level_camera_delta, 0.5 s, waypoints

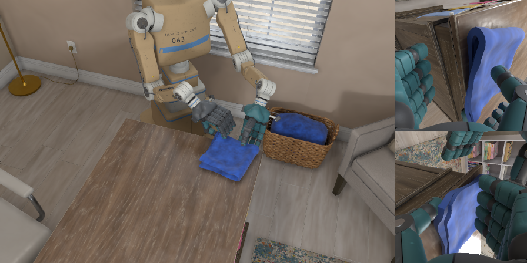R 120 1313 1218, 70 56 -44, 48 -83 -29, 56, tips 0 -43 180, 43 38 184, 14 38 184, -14 38 184, -43 38 184. L 237 1346 1190, -32 71 -62, -32 -70 -64, 104, tips 0 66 181, 43 -64 184, 14 -64 184, -14 -64 184, -43 -64 184. Camera 2145, 0 73 68, 100 0 0

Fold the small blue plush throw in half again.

R497502502500500501483t500508500i500491500m500491500r500491500l500491500 L500500500500500500501t500501500i500500500m500500500r500500500l500500500
